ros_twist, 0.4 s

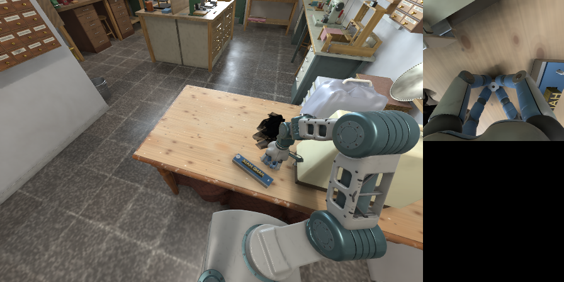R 464 -74 17, 0 0 -100, -22 98 0, 19, tips 0 -19 157, 19 0 156, 0 19 157, -19 0 157. Camera 14 175 726, 61 10 -79, 17 -99 0

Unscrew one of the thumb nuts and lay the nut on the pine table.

twist: {linear: {x: 0.000, y: 0.000, z: 0.000}, angular: {x: 0.00, y: 0.00, z: 0.00}}
gripper: {position: 0.024}
thumb: {thumb_x: 0.000, thumb_y: -0.029, thumb_z: 0.010}
index: {index_x: 0.037, index_y: 0.003, index_z: 0.013}
middle: {middle_x: 0.000, middle_y: 0.044, middle_z: 0.018}
ring: {ring_x: -0.041, ring_y: 0.003, ring_z: 0.015}
